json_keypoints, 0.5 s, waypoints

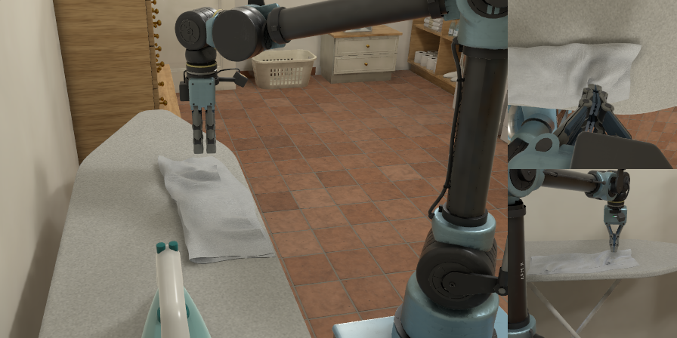R 590 438 955, -1 0 -100, 99 -14 -1, 0. Camera -471 543 1409, 88 -18 -44, -20 -98 0
{"arm": {"points": [591.2, 437.1, 1074.9, 580.1, 438.9, 955.0, 599.9, 436.2, 954.8]}}

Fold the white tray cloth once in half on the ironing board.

{"arm": {"points": [607.4, 440.3, 1071.1, 597.1, 442.2, 951.2, 616.7, 438.2, 951.1]}}
